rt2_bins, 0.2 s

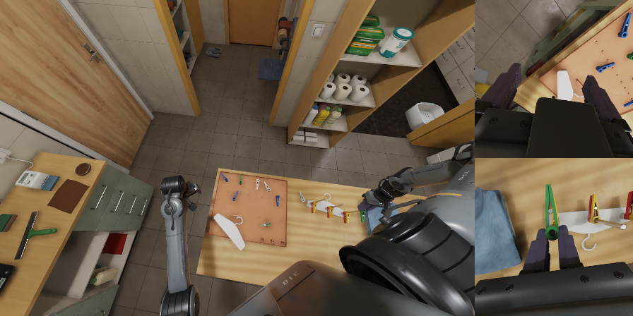R -35 -640 188, -23 21 -95, 68 73 0, 18. L 453 96 266, 0 0 -100, 0 -100 0, 94. Base. Camera 211 -30 1042, 35 -21 -91, -51 -86 0

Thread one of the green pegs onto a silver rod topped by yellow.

0 128 128 111 128 128 128 231 128 128 128 128 128 128 0 128 128 128
